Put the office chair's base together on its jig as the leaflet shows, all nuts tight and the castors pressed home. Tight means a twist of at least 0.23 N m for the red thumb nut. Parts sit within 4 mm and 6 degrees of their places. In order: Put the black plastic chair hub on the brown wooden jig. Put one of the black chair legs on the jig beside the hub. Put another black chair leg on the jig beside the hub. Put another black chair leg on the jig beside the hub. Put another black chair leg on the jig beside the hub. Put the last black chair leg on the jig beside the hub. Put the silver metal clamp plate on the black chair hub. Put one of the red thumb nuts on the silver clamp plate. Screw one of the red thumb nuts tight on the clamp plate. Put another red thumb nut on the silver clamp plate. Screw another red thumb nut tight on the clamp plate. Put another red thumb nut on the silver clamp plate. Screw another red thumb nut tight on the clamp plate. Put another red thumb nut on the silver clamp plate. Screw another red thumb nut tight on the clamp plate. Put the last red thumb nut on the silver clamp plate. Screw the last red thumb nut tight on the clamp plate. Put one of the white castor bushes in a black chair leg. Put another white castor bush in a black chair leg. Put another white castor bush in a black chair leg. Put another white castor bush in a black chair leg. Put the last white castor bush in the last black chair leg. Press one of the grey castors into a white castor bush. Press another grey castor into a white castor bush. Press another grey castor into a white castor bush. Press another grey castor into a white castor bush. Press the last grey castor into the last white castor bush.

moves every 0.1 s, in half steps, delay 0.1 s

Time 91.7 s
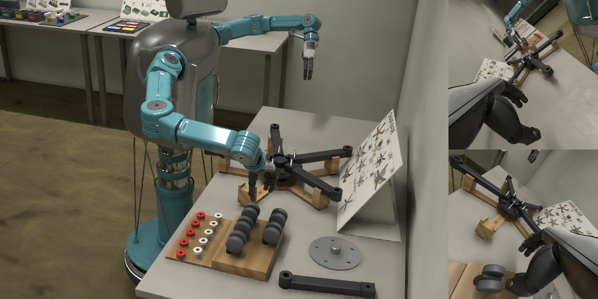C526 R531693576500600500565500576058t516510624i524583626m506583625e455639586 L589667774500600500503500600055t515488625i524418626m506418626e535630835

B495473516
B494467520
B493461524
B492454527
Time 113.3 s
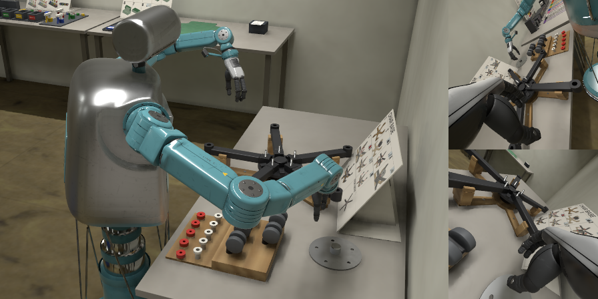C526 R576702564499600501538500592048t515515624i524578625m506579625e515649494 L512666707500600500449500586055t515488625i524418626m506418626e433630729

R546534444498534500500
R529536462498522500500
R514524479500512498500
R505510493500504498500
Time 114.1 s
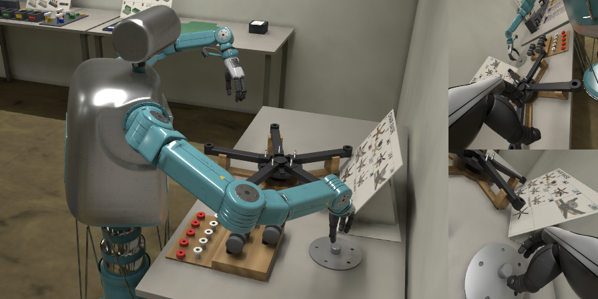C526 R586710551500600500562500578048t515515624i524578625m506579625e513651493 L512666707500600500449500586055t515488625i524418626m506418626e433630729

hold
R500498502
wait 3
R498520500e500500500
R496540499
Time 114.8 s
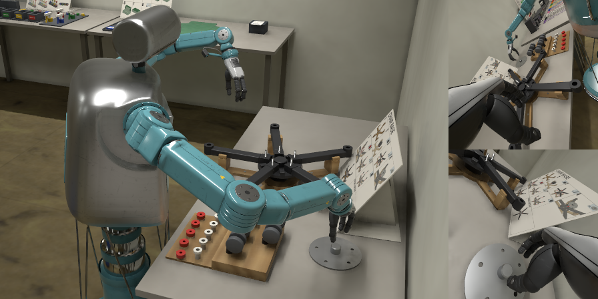C526 R586709551500600500562500578048t515515624i524578625m506579625e513651493 L512666707500600500449500586055t515488625i524418626m506418626e433630729

R496550499
R498548498
R500542498
R500532502
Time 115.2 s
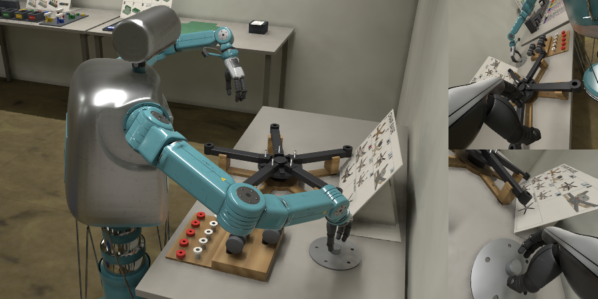C526 R586719551500600500562500578048t515515624i524578625m506579625e513654494 L512666707500600500449500586055t515488625i524418626m506418626e433630729

R500518502
hold
R500500498
Rt500503500i500497500m500498501
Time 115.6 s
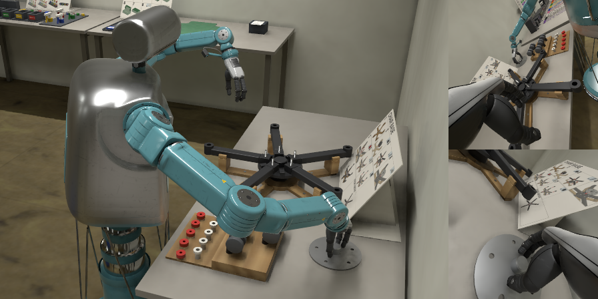C526 R586723551500600500562500578048t515515624i524578625m506579625e513656496 L512666707500600500449500586055t515488625i524418626m506418626e433630729

Rt500505500i500495500m500496501
Rt500505500i500495500m500495500
Rt500505500i500495500m500494500
Rt500504500i500495500m500494500
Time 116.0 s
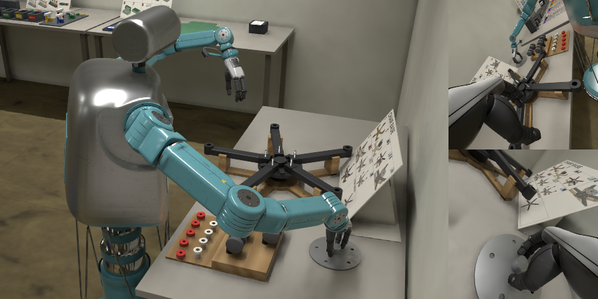C526 R586723551500600500562500578039t515520624i524573625m506574625e513656495 L512666707500600500449500586055t515488625i524418626m506418626e433630729

Rt500504500i500495500m500495500
Rt500504500i500495500m500494500
Rt500504500i500495500m500494500
Rt500505500i500495500m500494500
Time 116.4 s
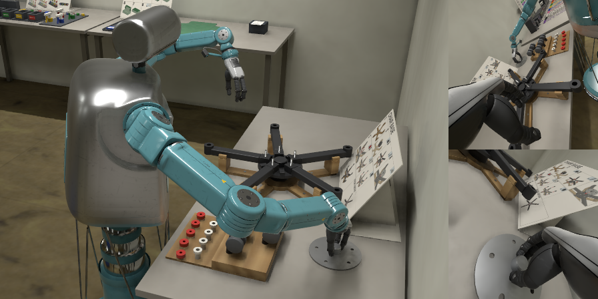C526 R586723551500600500562500578028t515525625i524567626m506567626e513656495 L512666707500600500449500586055t515488625i524418626m506418626e433630729

Rt500502500i500500499m500500499
Rt501509498i499496499m500495498
Rt501519494i499491497m500491496
Rt502526491i498487496m499487495
hold
Ri498487496m499486494
hold
Rm500487495
R500494502
R500472502
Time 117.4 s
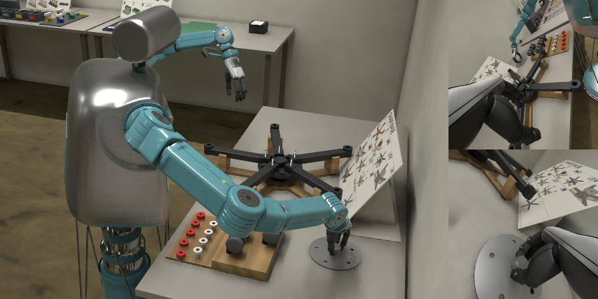C526 R586723551500600500562500578022t515528624i524564625m506565625e513656495 L512666707500600500449500586055t515488625i524418626m506418626e433630729

R499442504
R494420513
R489412529
R483416558
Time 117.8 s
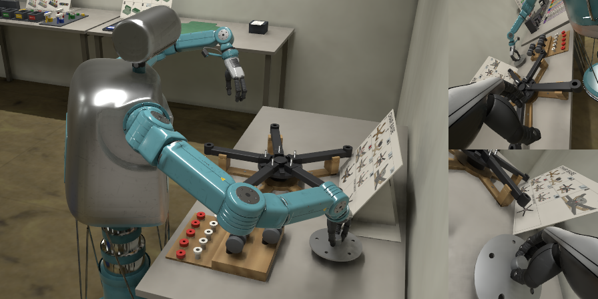C526 R585713552500600500562500578022t515528624i524564625m506565625e513652493 L512666707500600500449500586055t515488625i524418626m506418626e433630729

R475428590500498500500e524476520
R468442610
R467454614
R463464617500498502500
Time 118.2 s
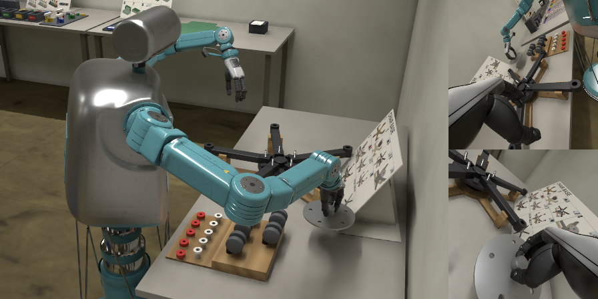C526 R580698569500600500562500579022t515528624i524564625m506565625e517647496 L512666707500600500449500586055t515488625i524418626m506418626e433630729

R461470617
R462474619502496500500
R462476621e532496579
R460478622e529492588
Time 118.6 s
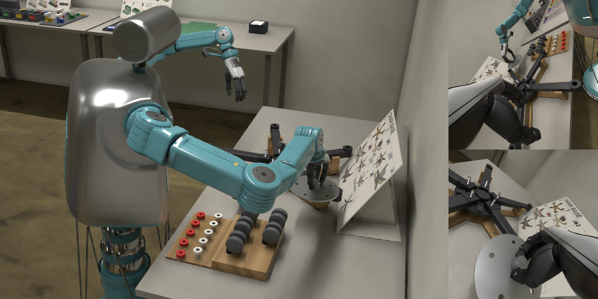C526 R573692593499600500561500580022t515528624i524564625m506565625e525648510 L512666707500600500449500586055t515488625i524418626m506418626e433630729

R460480622500498500500
R460486622500496500500
R460492620
R461496617
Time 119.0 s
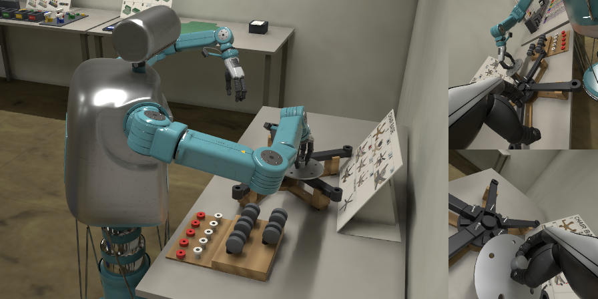C526 R564688619499600500559501581022t515528624i524564625m506565625e530647530 L512666707500600500449500586055t515488625i524418626m506418626e433630729

R461498613502498500500
R465500604e489492594
R470504589
R480514567
